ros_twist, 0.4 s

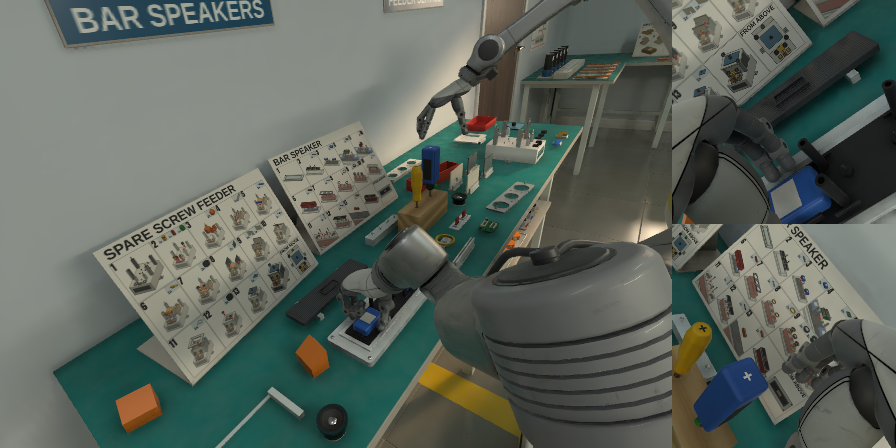R 611 -297 255, 0 0 -100, 94 35 0, 104, tips 9 -10 133, 25 112 135, 7 113 135, -11 113 131. L 605 273 40, 2 0 -100, -99 16 -2, 49, tips 13 -18 134, 26 -83 135, 7 -83 135, -11 -44 68. Base. Camera 347 745 565, 48 -73 -49, -86 -49 -11

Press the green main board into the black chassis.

right_twist: {linear: {x: 0.000, y: 0.000, z: 0.000}, angular: {x: 0.00, y: 0.00, z: 0.00}}
right_gripper: {position: 0.104}
right_thumb: {thumb_x: 0.000, thumb_y: 0.000, thumb_z: 0.000}
right_index: {index_x: 0.000, index_y: 0.000, index_z: 0.000}
right_middle: {middle_x: 0.000, middle_y: 0.000, middle_z: 0.000}
right_ring: {ring_x: 0.000, ring_y: 0.000, ring_z: 0.000}
left_twist: {linear: {x: 0.001, y: -0.001, z: 0.006}, angular: {x: 0.00, y: 0.00, z: 0.00}}
left_gripper: {position: 0.047}
left_thumb: {thumb_x: 0.000, thumb_y: 0.000, thumb_z: 0.000}
left_index: {index_x: 0.000, index_y: 0.000, index_z: 0.000}
left_middle: {middle_x: 0.000, middle_y: 0.000, middle_z: 0.000}
left_ring: {ring_x: 0.000, ring_y: 0.000, ring_z: 0.003}
cmd_vel: {linear: {x: 0.000, y: 0.000}, angular: {z: 0.000}}
